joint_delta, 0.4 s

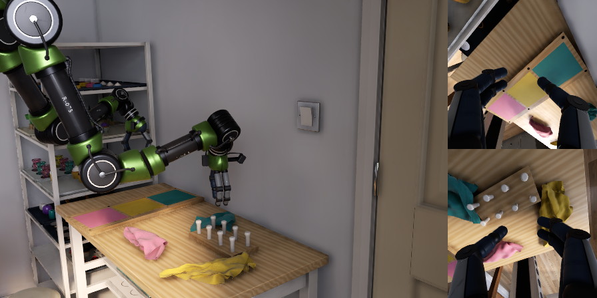R joints 16 12 98 41 -102 106, 539 -279 960, 0 0 -100, -34 -94 0, 49, tips 0 -34 145, 12 33 147, -12 32 146. L joints 24 23 87 -143 92 -62, 602 381 983, 0 0 -100, 70 -71 0, 50, tips 0 34 145, 12 -33 146, -12 -33 146. Torso joints 721. Base. Camera -204 -1303 1383, 59 78 -21, 80 -60 -3

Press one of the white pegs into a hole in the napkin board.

R521522404497522411486t500507500i500493500m500493500 L500500500500500500501t500500500i500500500m500500500
